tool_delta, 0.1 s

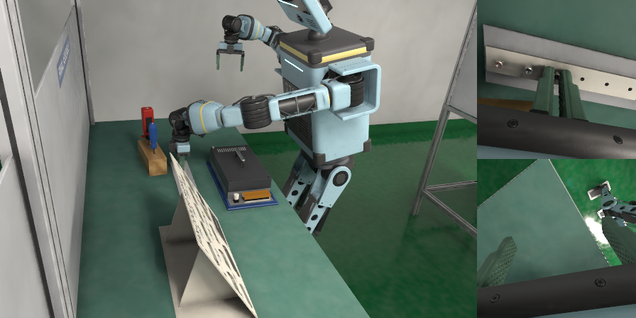R -12 525 1956, 0 100 0, 100 0 -6, 103. L -181 780 1395, -1 100 0, 29 0 -96, 8. Base. Camera 806, 3 46 89, 100 -6 0

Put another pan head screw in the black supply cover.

L501501487500500500492 B500500500
